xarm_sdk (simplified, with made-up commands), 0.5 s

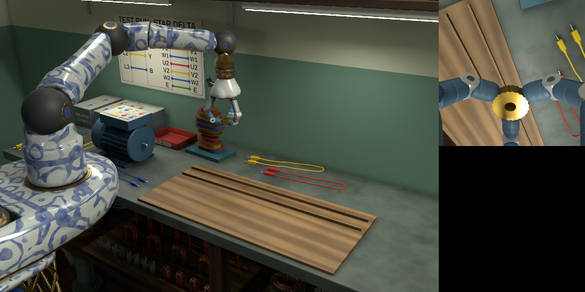R 591 -129 177, 0 0 -100, 66 -75 0, 27, tips 0 -22 131, 18 10 131, -20 10 131. Base. Camera -527 -944 693, 73 55 -39, 59 -80 -3
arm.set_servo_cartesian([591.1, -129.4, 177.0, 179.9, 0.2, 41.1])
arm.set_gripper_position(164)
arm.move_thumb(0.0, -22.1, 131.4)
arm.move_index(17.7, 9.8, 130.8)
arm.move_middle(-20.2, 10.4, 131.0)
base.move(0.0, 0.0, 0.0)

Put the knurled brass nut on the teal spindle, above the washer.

arm.set_servo_cartesian([659.5, -36.0, 211.2, 180.0, -0.3, 40.2])
arm.set_gripper_position(74)
arm.move_thumb(0.0, -11.2, 125.3)
arm.move_index(4.1, 2.9, 122.0)
arm.move_middle(-4.9, -0.1, 120.0)
base.move(0.0, 0.1, 0.0)
